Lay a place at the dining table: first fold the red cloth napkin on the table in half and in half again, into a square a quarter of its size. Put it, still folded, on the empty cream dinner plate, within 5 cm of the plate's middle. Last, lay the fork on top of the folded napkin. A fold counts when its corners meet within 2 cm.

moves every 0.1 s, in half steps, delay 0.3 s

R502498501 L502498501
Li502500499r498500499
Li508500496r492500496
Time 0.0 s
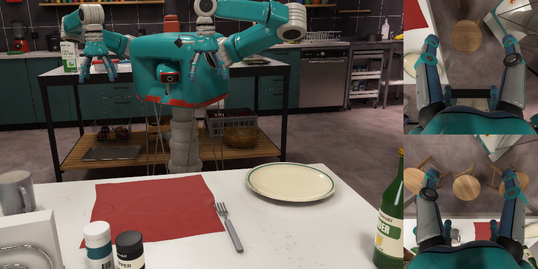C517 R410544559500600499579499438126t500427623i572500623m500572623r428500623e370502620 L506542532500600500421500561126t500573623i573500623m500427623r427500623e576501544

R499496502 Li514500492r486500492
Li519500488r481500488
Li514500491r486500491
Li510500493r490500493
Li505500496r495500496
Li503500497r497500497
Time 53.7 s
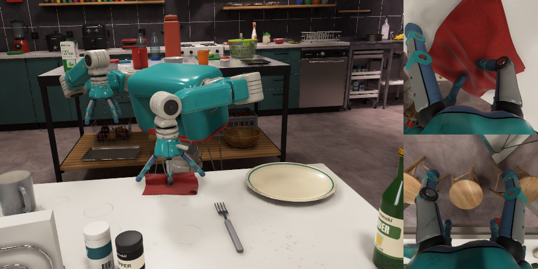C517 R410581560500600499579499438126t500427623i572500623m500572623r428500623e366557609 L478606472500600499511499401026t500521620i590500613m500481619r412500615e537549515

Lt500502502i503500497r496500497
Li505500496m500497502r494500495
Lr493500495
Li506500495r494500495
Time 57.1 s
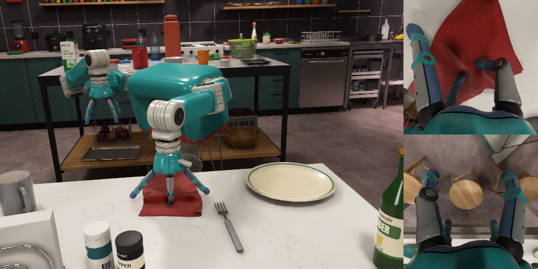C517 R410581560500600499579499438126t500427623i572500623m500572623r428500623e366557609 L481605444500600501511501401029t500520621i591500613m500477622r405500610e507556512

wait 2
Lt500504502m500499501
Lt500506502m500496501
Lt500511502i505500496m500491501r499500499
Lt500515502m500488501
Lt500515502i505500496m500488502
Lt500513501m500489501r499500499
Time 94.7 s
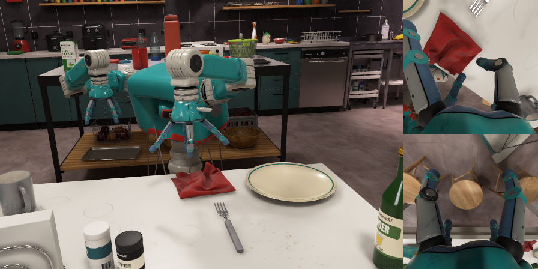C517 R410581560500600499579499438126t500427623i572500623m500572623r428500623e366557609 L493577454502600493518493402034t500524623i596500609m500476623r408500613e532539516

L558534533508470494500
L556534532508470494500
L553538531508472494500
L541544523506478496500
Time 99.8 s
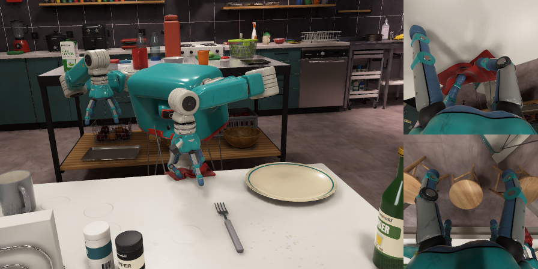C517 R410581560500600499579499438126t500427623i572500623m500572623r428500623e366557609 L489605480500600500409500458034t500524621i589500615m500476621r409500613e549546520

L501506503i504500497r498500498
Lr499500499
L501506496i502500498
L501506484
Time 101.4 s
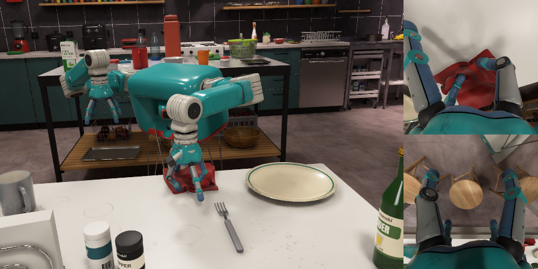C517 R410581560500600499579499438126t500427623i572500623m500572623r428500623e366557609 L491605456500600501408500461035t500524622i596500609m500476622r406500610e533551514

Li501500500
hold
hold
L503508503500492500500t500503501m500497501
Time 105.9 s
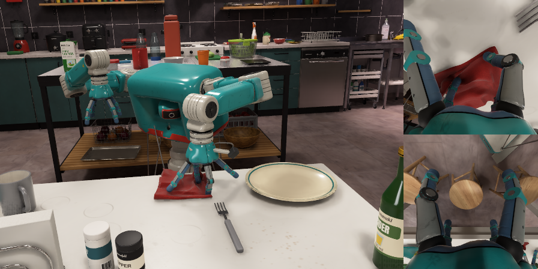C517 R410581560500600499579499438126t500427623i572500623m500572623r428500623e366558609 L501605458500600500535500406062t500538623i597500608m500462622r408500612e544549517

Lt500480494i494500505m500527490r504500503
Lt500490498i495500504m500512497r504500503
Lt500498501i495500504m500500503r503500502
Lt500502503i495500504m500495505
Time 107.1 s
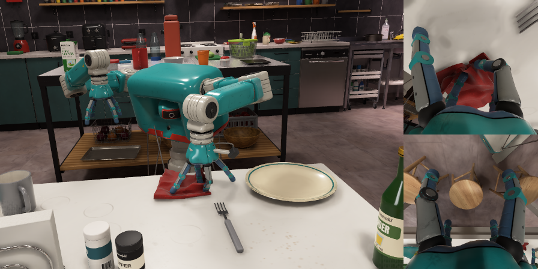C517 R410581560500600499579499438126t500427623i572500623m500572623r428500623e366557609 L501605458500600500535500406020t500517621i586500616m500484621r415500618e544549517

Li504500497r497500497
Li503500498m500498501r496500497
Lt500502501i502500498r495500496
L502496501m500498501
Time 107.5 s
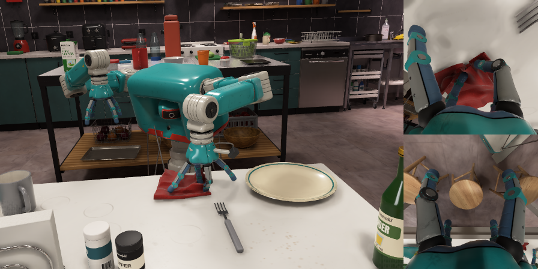C517 R410581560500600499579499438126t500427623i572500623m500572623r428500623e366557609 L501605458500600500535500406021t500517622i591500613m500483622r410500614e544549517

L502494501t500508502i503500497m500492502r497500497
L499492502t500517502m500482502r497500498
L499492502t500521501m500478501r497500497
Lt500516500i504500497
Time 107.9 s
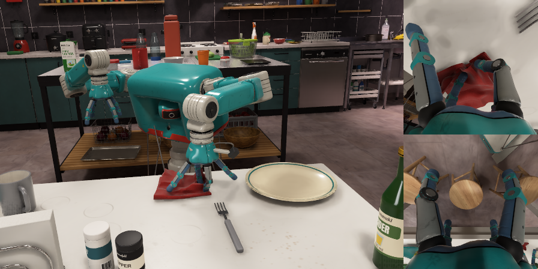C517 R410581560500600499579499438126t500427623i572500623m500572623r428500623e366558609 L501605458500600500535500406022t500518622i591500613m500482622r407500611e544549517

Lm500490499r498500498
hold
Li503500497
Li503500497
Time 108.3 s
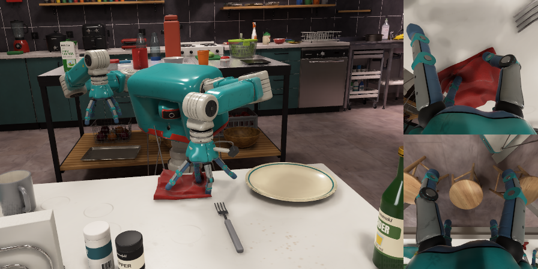C517 R410581559500600499579499438126t500427623i572500623m500572623r428500623e366557609 L501604458500600500535500406062t500539624i591500613m500463624r405500609e544549517

hold
Li502500498
L501494503500502500500t500495500i503500497m500505500
L501476503500510500500
L500458500499518502500t500494500m500505500
L496448499499526502500t500494500i503500497m500505500
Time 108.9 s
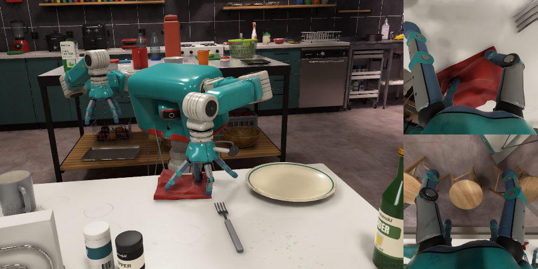C517 R410581559500600499579499438126t500427623i572500623m500572623r428500623e366557609 L501604458500600500535500406069t500541624i593500611m500459623r404500608e544549517

L492450497500532500500m500505500
L489466494500536500500t500491498m500511498r501500501
L489480494500536500500t500479492i501500499m500529489r504500504
L489486494500534500500t500501500i503500497m500500501r499500500
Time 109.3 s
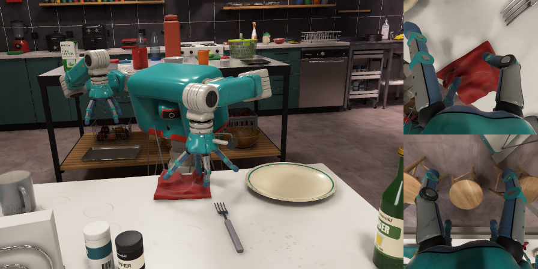C517 R410581560500600499579500438126t500427623i572500623m500572623r428500623e366557609 L501595458500600500519500402055t500534624i593500611m500465623r404500608e542546517

L487488494500534500500m500492503r499500499
L486488493500536500500i506500495
L486488491500536500500
L484488490499536502500i503500497r498500498
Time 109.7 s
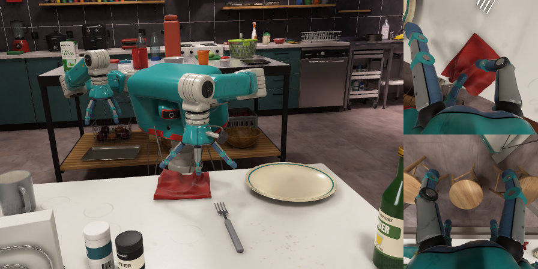C517 R410581559500600499579500438126t500427623i572500623m500572623r428500623e366557609 L498592456500600500496500400025t500520620i592500612m500482619r405500610e539546516

L484490492499536502500i502500498m500499500
L486490493498536499500
L484490490498536499500i502500498
L484490490500536500500i503500497
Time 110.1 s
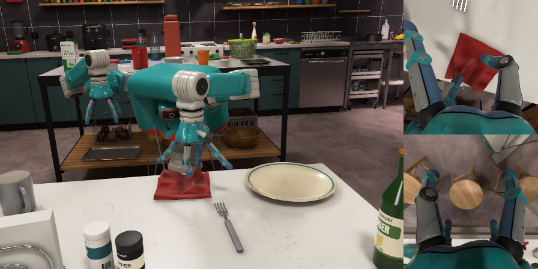C517 R410581559500600499579499438126t500427623i572500623m500572623r428500623e366557609 L495590454500600500468500405049t500532623i596500609m500469623r406500610e534546515

L484490492500536500500
L486488493500534500500
L486488493500534500500i502500498
L486490493499534502500
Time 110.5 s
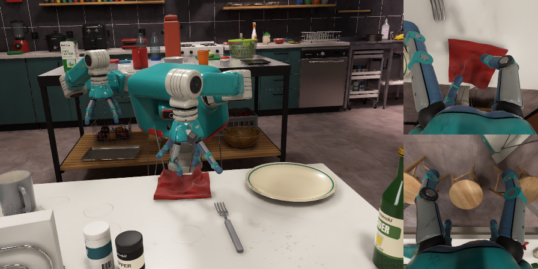C517 R410581559500600499579500438126t500427623i572500623m500572623r428500623e366557609 L491588452500600500443500418050t500532623i594500610m500468623r406500610e528546513

L484490490499536502500
L484490490498536499500
L484490492498536499500
L486490493500536500500
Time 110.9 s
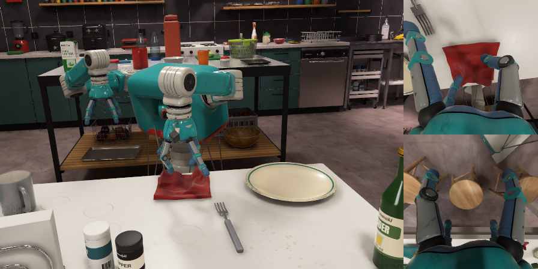C517 R410581559500600499579499438126t500427623i572500623m500572623r428500623e366557609 L488586450500600500423500436050t500532623i594500610m500468623r406500610e521546513

L484490490500536500500
L484490492499534502500
L488492498497528501500e442500509
L496494501498514499500e468500506
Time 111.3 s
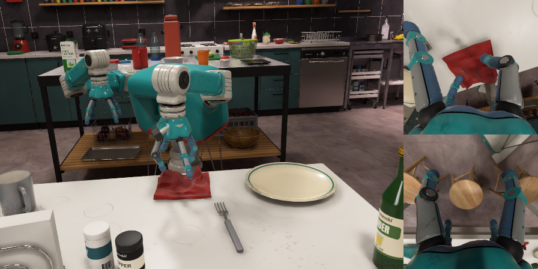C517 R410581559500600499579500438126t500427623i572500623m500572623r428500623e366557609 L484585448500600500409500459050t500532623i594500611m500468623r406500610e512546513

hold
hold
L504500501500502500500
L508512501500506500500t500509500m500491500
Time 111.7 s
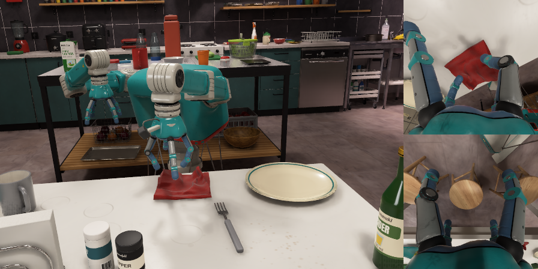C517 R410581559500600499579500438126t500427623i572500623m500572623r428500623e366557609 L481584446500600500402500478050t500532623i594500611m500468623r406500610e500546515

L515526505500510500500t500517500m500483500
L521532507500512500500t500516500m500483500
L519532507499514502500
L518538508499514502500i503500497
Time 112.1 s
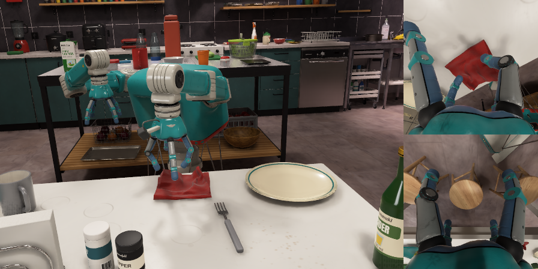C517 R410581560500600499579499438126t500427623i572500623m500572623r428500623e366557609 L482585446500600500402500480053t500534623i594500611m500467624r406500610e503546514

L520544509500516500500
L515540505i502500498
L508534503500504500500
L504528501
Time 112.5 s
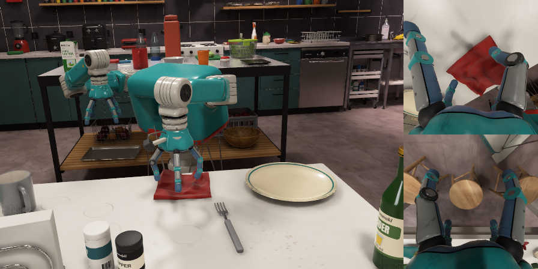C517 R410581559500600499579499438126t500427623i572500623m500572623r428500623e366558609 L486594448500600500400500491085t500549623i594500611m500451624r406500610e519550512

L502522501i502500498
L500512500
L499502502
Li502500498
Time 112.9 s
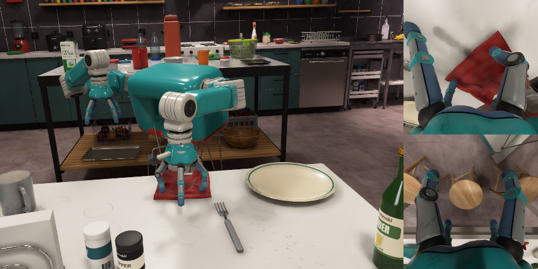C517 R410581559500600499579499438126t500427623i572500623m500572623r428500623e366558609 L488602449500600500400500496086t500550623i593500611m500450624r406500610e524553512

hold
Li502500498
L502500501i504500496
L502502501
L501502503
L501502503
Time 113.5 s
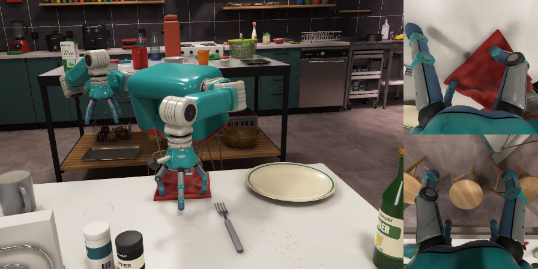C517 R410581559500600499579499438126t500427623i572500623m500572623r428500623e366557609 L488604448500600500400500496086t500550623i592500613m500450624r405500610e524554512

hold
L500502500
hold
hold
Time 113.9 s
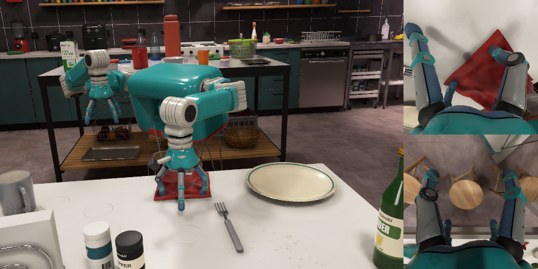C517 R410581560500600499579499438126t500427623i572500623m500572623r428500623e366557609 L488605449500600500400500496086t500550623i592500612m500450623r405500610e524554512

L501502503m500501500
L503502516500498500500
L506502532
L507502547500498500500
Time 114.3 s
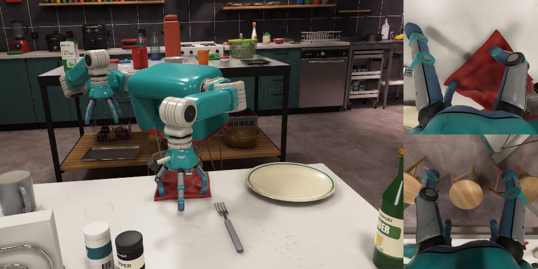C517 R410581560500600499579499438126t500427623i572500623m500572623r428500623e366558609 L488605449500600500400500496086t500550623i592500612m500450623r405500610e524554511

L507504558500496500500
L510504563
L509504565501496503500
L509504567502494501500
